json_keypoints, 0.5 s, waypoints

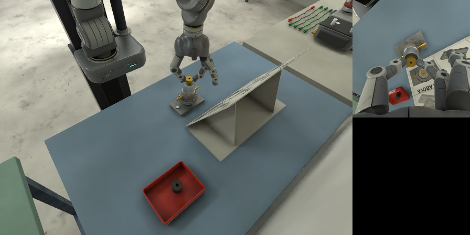R 455 197 152, 0 0 -100, 51 86 0, 23, tips 0 -24 176, 30 95 176, 0 22 177, -30 94 176. Camera 878 -164 631, -49 35 -80, 57 82 1
{"arm": {"points": [455.1, 196.4, 272.2, 444.5, 178.1, 152.1, 466.3, 215.1, 152.2], "thumb": [0.0, -24.3, 176.0], "index": [30.3, 94.7, 176.1], "middle": [0.0, 21.8, 177.4], "ring": [-30.3, 94.0, 176.0]}}

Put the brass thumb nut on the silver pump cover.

{"arm": {"points": [456.1, 197.5, 271.8, 442.0, 196.7, 151.8, 470.2, 198.0, 151.8], "thumb": [0.0, -16.8, 173.4], "middle": [0.0, 10.8, 173.3], "ring": [-30.3, 94.1, 175.9]}}
